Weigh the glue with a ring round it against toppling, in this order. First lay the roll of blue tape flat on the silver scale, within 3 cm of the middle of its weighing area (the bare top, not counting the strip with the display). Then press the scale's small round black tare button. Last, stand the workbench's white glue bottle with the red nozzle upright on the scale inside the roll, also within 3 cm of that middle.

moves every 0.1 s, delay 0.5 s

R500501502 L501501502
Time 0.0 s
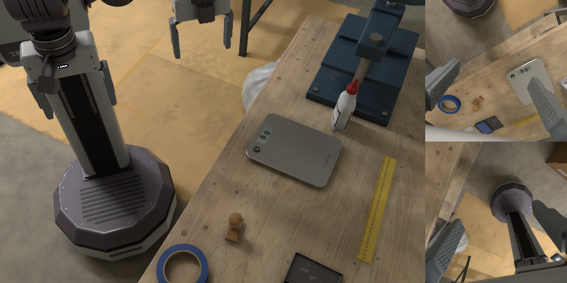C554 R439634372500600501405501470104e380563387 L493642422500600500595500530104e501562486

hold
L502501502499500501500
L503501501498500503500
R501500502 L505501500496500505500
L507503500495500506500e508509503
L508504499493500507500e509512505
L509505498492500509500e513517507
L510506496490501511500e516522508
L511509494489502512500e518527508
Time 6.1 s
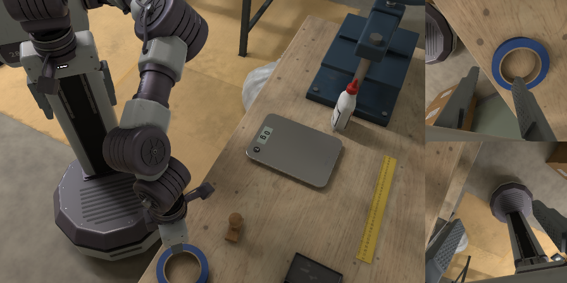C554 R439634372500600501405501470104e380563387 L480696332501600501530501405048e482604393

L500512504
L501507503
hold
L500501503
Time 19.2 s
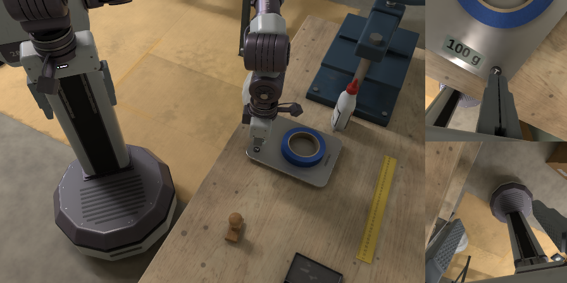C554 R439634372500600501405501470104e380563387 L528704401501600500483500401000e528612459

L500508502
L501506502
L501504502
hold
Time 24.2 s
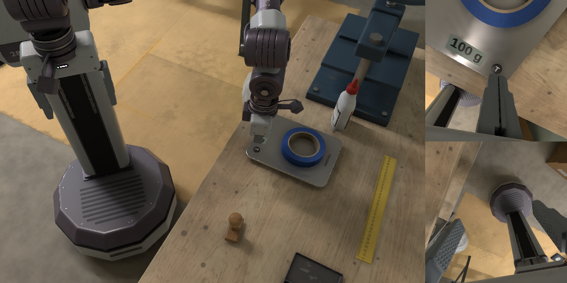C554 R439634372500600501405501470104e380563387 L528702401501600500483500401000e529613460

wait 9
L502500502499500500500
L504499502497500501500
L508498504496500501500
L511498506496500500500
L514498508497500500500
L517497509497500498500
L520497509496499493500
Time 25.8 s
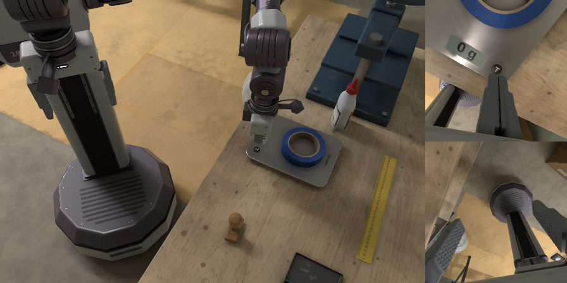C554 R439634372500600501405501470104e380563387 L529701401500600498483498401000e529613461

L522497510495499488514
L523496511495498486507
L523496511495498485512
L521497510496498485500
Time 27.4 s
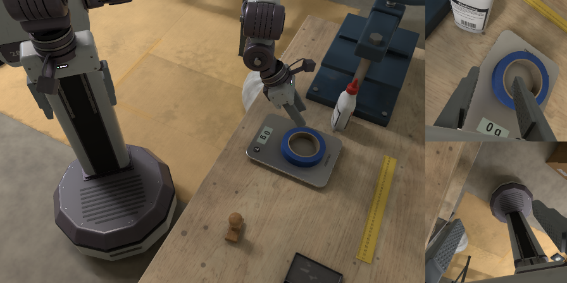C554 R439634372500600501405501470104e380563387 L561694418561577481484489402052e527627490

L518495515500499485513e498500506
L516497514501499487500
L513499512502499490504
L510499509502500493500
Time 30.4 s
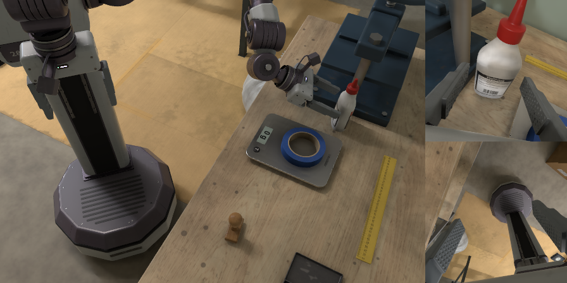C554 R439634372500600501405501470104e380563387 L586693428590542486484500401077e524629501

L504502502
L502501502
hold
hold
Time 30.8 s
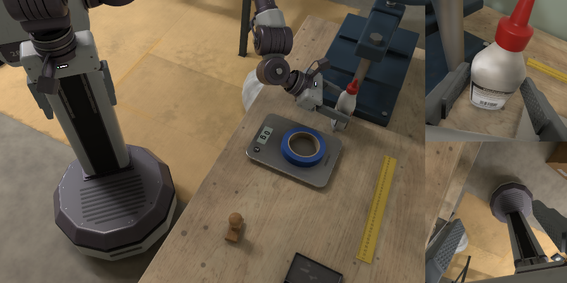C554 R439634372500600501405501470104e380563387 L592695426590542486484500401077e525629498

L501502501500500500480
L501502502
hold
hold
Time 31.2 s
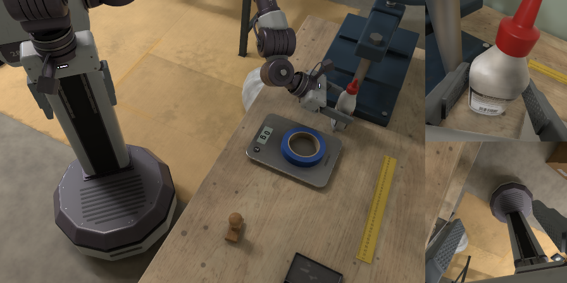C554 R439634372500600501405501470104e380563387 L593696426590542486484500401077e525629497

hold
hold
hold
hold
L500498502
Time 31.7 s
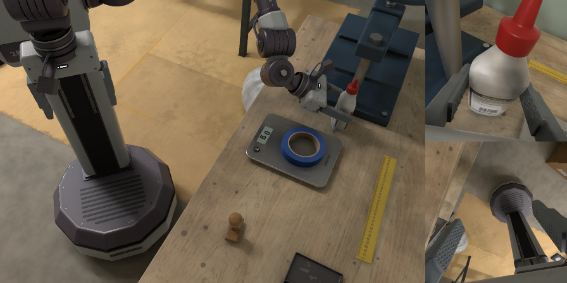C554 R439634372500600501405501470104e380563387 L593696426590542486484500401065e525629497

L500495501
L500488500
L499483500
L497478499
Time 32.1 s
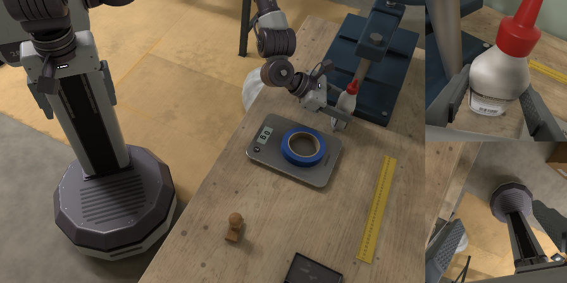C554 R439634372500600501405501470104e380563387 L593696426590542486484500401064e525629497

L496475496
L493475493499502500500
L490477490499505500500
L486480487500506500500
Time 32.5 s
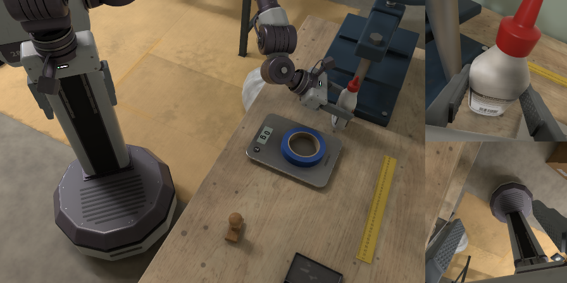C554 R439634372500600501405501470104e380563387 L593692426590542486484501401064e525629499

L483484485500507499500
L480488482500507499500
L478491481500507500500
L477495480500507500500
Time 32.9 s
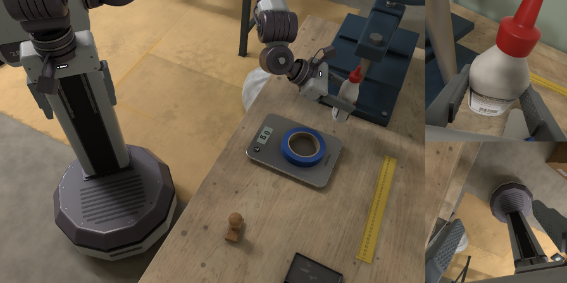C554 R439634372500600501405501470104e380563387 L589681422589542482480500402064e524629501

L478498481500508500500
L477501481500508500500
L477504482499507500500
L478508482500507500500
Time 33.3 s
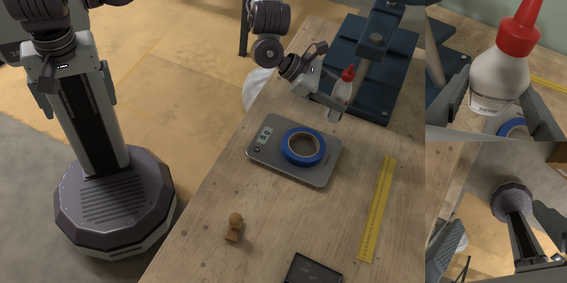C554 R439634372500600501405501470104e380563387 L580675414587542473470500404064e525628499

L480512484500507500500
L485514488
L491513494
L496511499
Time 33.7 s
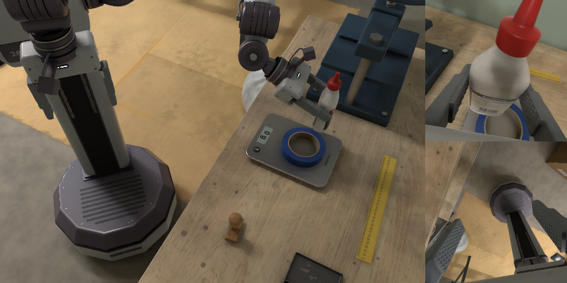C554 R439634372500600501405500470104e380563387 L570675405583541464460500408064e526628495

L499508501
hold
hold
hold
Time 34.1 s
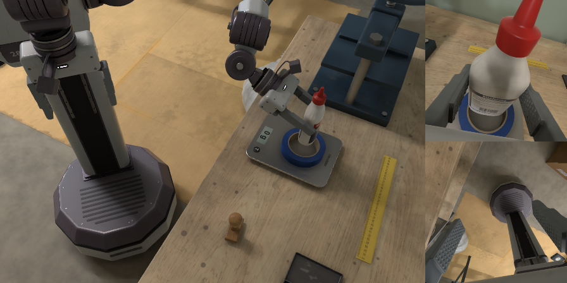C554 R439634372500600501405501470104e380563387 L563680399581542459455500411064e527628491

hold
L502503502
L502504502
L502506502
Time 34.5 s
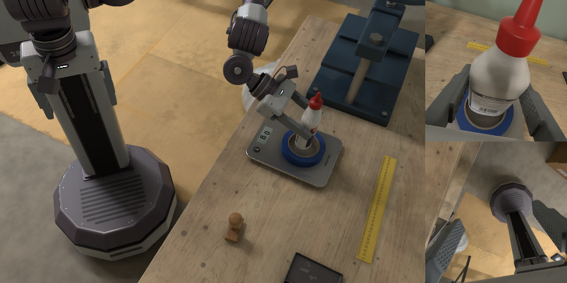C554 R439634372500600501405501470104e380563387 L563682399581542459455500411064e527628491

L501508501
L500511501500501500500
L500512502
L501513502
L501513502
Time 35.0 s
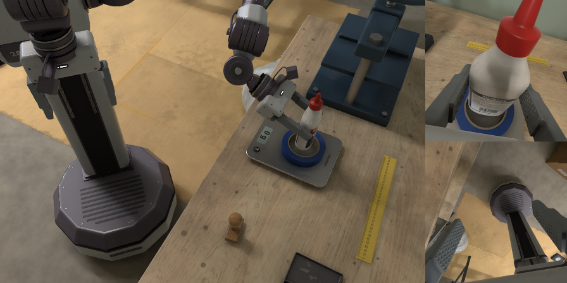C554 R439634372500600501405501470104e380563387 L563683399581542459455500411064e527628491

L501512502
L501510502
L500508503
hold
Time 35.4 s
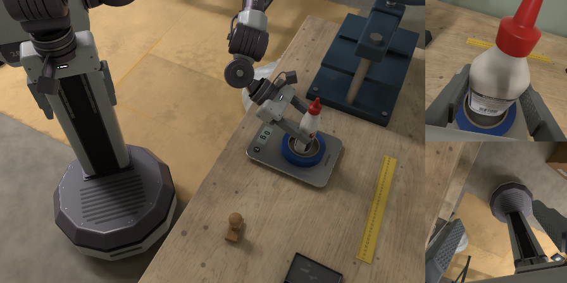C554 R439634372500600501405501470104e380563387 L563687399581542459454500411064e527629491

L499503503
hold
hold
hold
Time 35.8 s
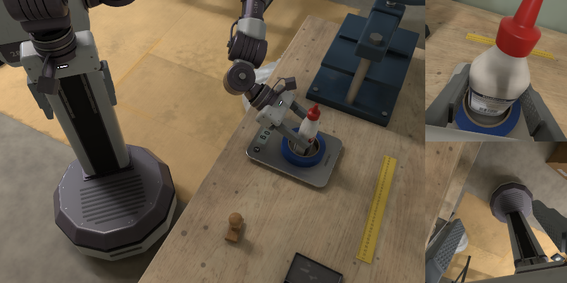C554 R439634372500600501405501470104e380563387 L563691398581542458454500411064e527630490

L501503502500500501532
hold
hold
hold
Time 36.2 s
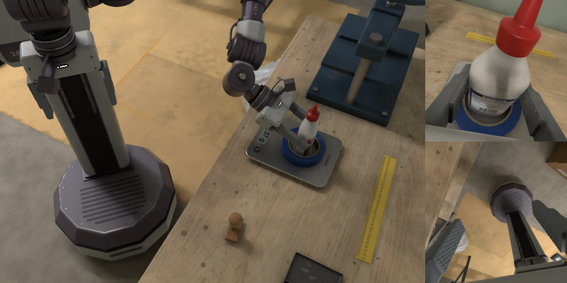C554 R439634372500600501405501470104e380563387 L563692399581542458454500411064e527630490

hold
hold
hold
hold
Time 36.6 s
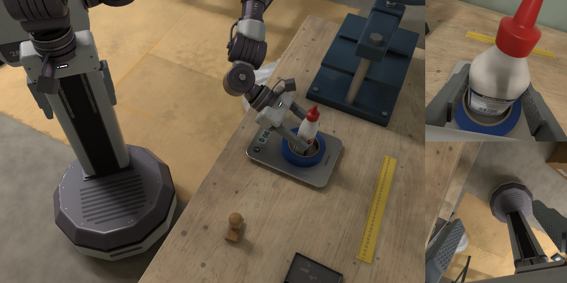C554 R439634372500600501405501470104e380563387 L563692398580542459454500411074e527630490

hold
hold
hold
hold
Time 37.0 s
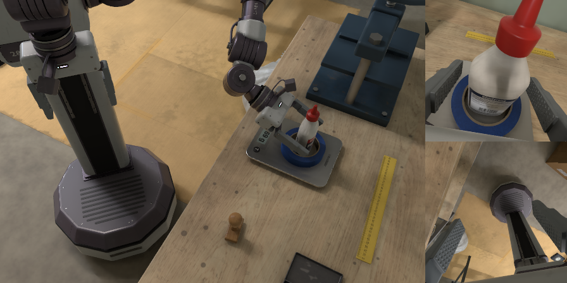C554 R439634372500600501405501470104e380563387 L563692398580542459454500411096e527630490

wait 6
Le501502492
hold
Le501501491
Le501501491
Le501501491
L500502502e501501491
Le501501491
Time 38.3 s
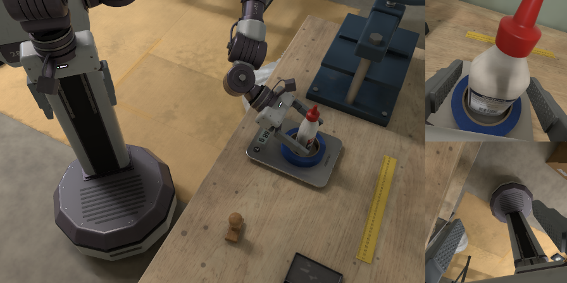C554 R439634372500600501405501470104e380564387 L563692398580542459454500411096e527630490

Le501501492
L501502503e501501492
Le501501492
Le501502492
Le501502492
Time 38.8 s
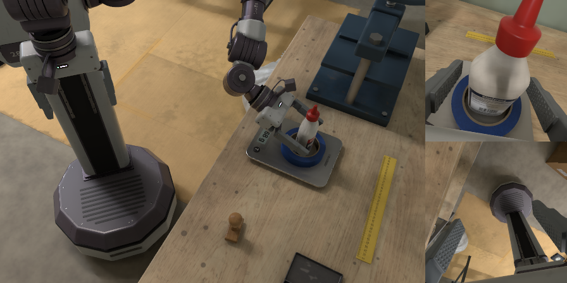C554 R439634372500600501405501470104e380564387 L563692398581542459454500411096e527630490

Le501501492
L501502503e501501492
L501501504499500499500e502501493
Le497521504
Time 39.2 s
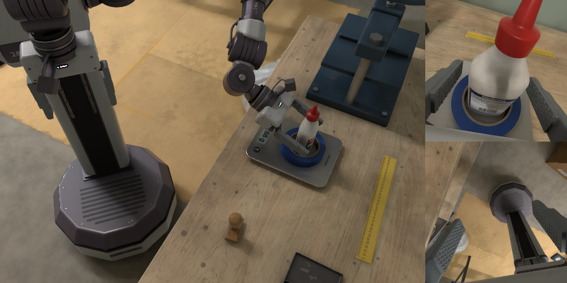C554 R439634372500600501405501470104e380564387 L563692398580542459454500411096e527630490

L501502504500499500500e492541513
L500503502500500500500e492543513
Le500510496
Re502502498 Le501509496
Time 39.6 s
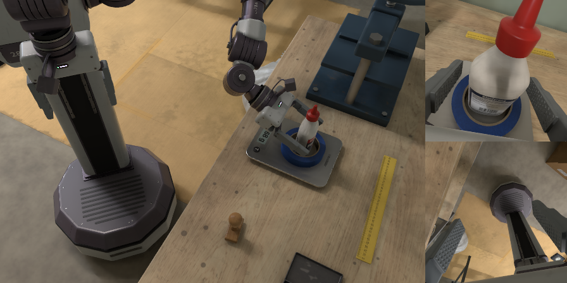C554 R439634372500600501405501470104e380564387 L563692398581542458454500411096e527630490

Re502499495 L499501504e501504495
L497498505e502495491
L492500507
L489496507
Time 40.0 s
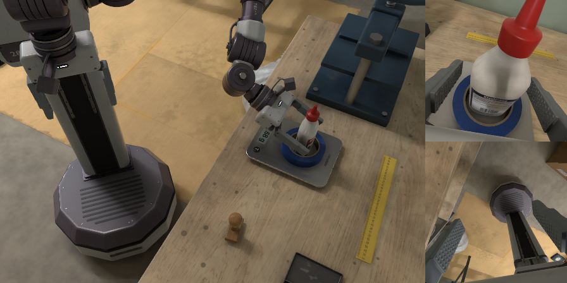C554 R439634372500600501405501470104e380564388 L563691399581542458454500411096e527631490

L486495510
L484494512500500501500
Re502503498 L485493513e488548523
Re502503498 L485493513e486551526
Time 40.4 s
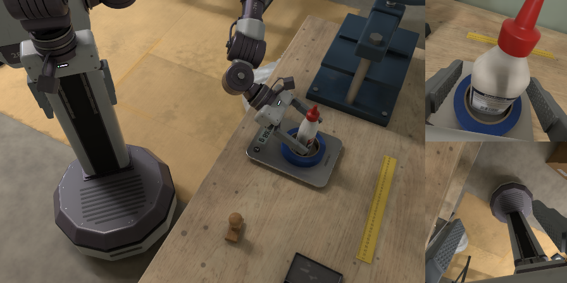C554 R439634372500600501405501470104e380564388 L561691399581542459454500411096e527630491

Re502503498 L481491514e486548526
Re502503498 L472490513e486550524
L464491510e500511500
L464490507e505494488
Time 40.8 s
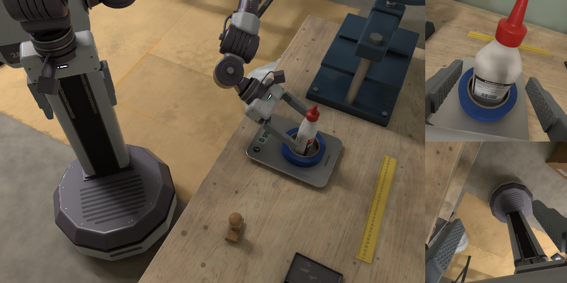C554 R439634372500600501405501470104e380564388 L555687402581542458454500411096e526629494

L476492509e507480482
L489496507500500500500e482564516
L495496504e506488486
L496496504
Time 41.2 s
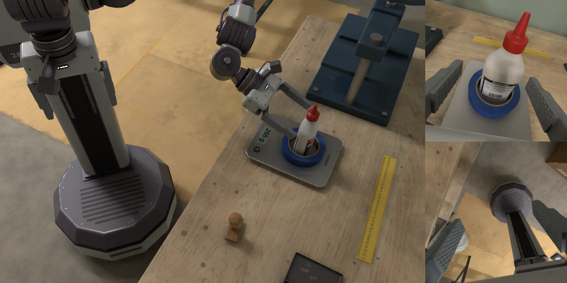C554 R439634372500600501405500470104e380564387 L553683407582540459454501411096e523634502

hold
hold
hold
hold
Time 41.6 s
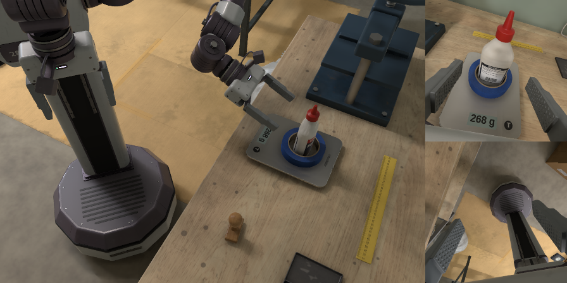C554 R438634371500600501405501470104e380564387 L544679409581542459454500411096e524627500

hold
hold
hold
hold
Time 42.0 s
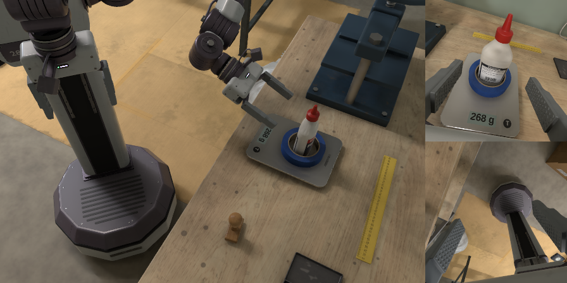C554 R439634372500600501405501470104e380564387 L543678409581542458454500411096e525626499

hold
L500502503
hold
hold
L499503502
hold
L500502502
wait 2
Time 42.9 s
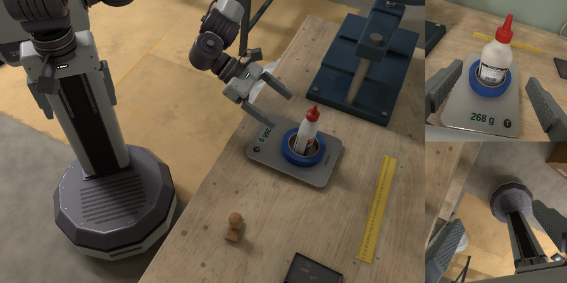C554 R439634372500600501405501470104e380564387 L543678409581542459454500411096e525626500

hold
hold
hold
hold
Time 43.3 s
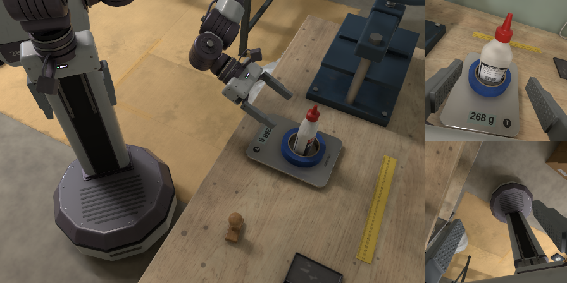C554 R439634372500600501405501470104e380564387 L543678409581542458454500411096e525626499

hold
hold
hold
hold
